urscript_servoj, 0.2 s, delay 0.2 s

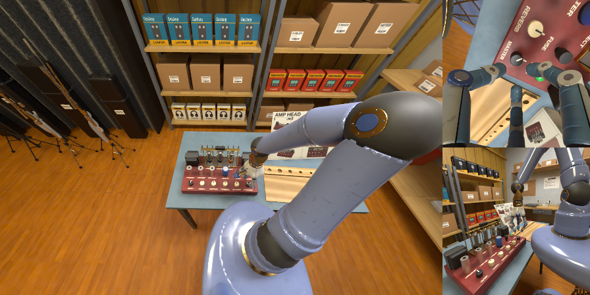R joints 52 20 59 143 -34 31 37, 334 10 135, 0 0 -100, 100 -4 0, 32, tips 0 -24 146, 20 12 146, -20 12 146. Torso joints 597. Base. Head 0 52. Camera 15 151 794, 61 0 -79, 0 -100 0
servoj([0.9086, 0.3418, 1.0279, 2.4944, -0.5871, 0.5464, 0.6477])
rq_move(198)
set_thumb([0.000, -0.024, 0.146])
set_index([0.020, 0.012, 0.146])
set_middle([-0.020, 0.012, 0.146])
set_torso([0.597])
set_base([0.000, 0.000, 0.0000])
set_head([0.0011, 0.9091])

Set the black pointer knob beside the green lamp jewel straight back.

servoj([0.6926, 0.3690, 0.7897, 2.5126, -0.6465, 0.4392, 1.0763])
set_thumb([0.000, -0.023, 0.146])
set_base([0.000, 0.000, -0.0001])
